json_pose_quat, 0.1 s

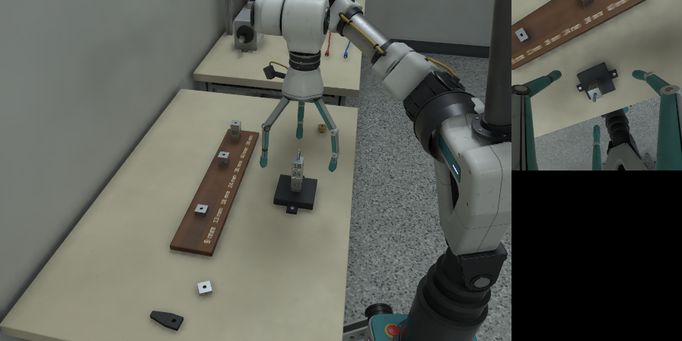R 395 -119 114, -1 5 -100, -91 -42 -2, 152, tips 0 -83 200, 72 42 200, -71 41 200. Base. Camera 475 655 667, 1 -79 -61, -100 -2 0
{"arm": {"position": [0.395, -0.119, 0.114], "rotation": [0.018, -0.843, 0.538, 0.015], "gripper": 0.152, "thumb": [0.000, -0.083, 0.200], "index": [0.072, 0.042, 0.200], "middle": [-0.071, 0.041, 0.200]}, "base": [0.000, 0.000, 0.000]}

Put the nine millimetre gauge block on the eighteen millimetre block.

{"arm": {"position": [0.407, -0.099, 0.153], "rotation": [0.018, -0.865, 0.501, 0.016], "gripper": 0.132, "thumb": [0.000, -0.072, 0.200], "index": [0.062, 0.037, 0.200], "middle": [-0.061, 0.035, 0.200]}}
